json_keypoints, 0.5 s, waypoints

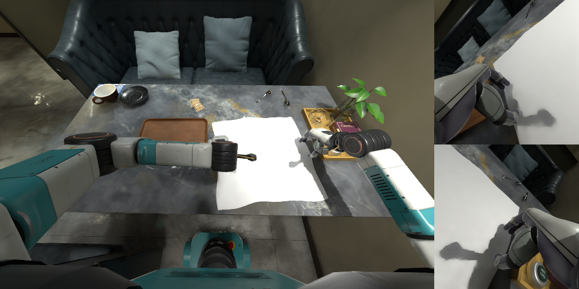R 435 -374 36, 0 0 -100, 99 11 0, 58, tips 15 11 122, 24 84 123, 6 84 123, -9 31 78, -18 32 70. L 397 -18 36, 0 0 -100, -99 -11 0, 58, tips 15 -11 122, 23 -84 123, 6 -84 123, -9 -31 78, -18 -32 70. Camera 115 1 563, 53 1 -85, 2 -100 0
{"right": {"points": [436.1, -373.9, 155.6, 396.8, -377.9, 35.8, 474.2, -369.4, 35.4], "thumb": [15.2, 11.2, 122.1], "index": [23.6, 84.4, 123.4], "middle": [6.0, 83.8, 122.6], "ring": [-8.5, 31.3, 77.9], "little": [-18.5, 31.9, 70.3]}, "left": {"points": [396.4, -17.4, 155.6, 358.1, -22.2, 35.5, 435.6, -13.5, 35.8], "thumb": [14.8, -11.2, 121.7], "index": [23.4, -84.0, 123.4], "middle": [5.9, -84.4, 122.8], "ring": [-8.5, -31.2, 78.3], "little": [-18.3, -32.3, 70.4]}}

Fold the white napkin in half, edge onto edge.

{"right": {"points": [435.0, -373.6, 134.5, 395.7, -377.6, 14.6, 473.1, -369.2, 14.3], "thumb": [15.3, 10.6, 121.8], "index": [23.5, 84.3, 123.4], "ring": [-8.5, 31.1, 77.2], "little": [-17.4, 32.3, 70.5]}, "left": {"points": [395.3, -16.1, 134.6, 356.9, -20.8, 14.5, 434.7, -12.1, 14.8], "thumb": [14.7, -10.7, 122.5], "index": [23.4, -83.9, 123.5], "middle": [5.8, -84.6, 122.9], "ring": [-9.4, -31.1, 78.2], "little": [-18.1, -32.9, 71.3]}}
